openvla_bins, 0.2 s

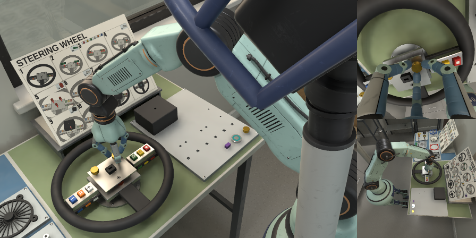R -192 106 983, 4 74 68, 99 5 -12, 24, tips 0 -20 146, 18 10 146, -16 10 147. Base. Camera 823, -5 -73 -68

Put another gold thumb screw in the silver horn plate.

128 127 127 128 128 128 43 128 128 128 128 128 128 128 128 128 128 128 128
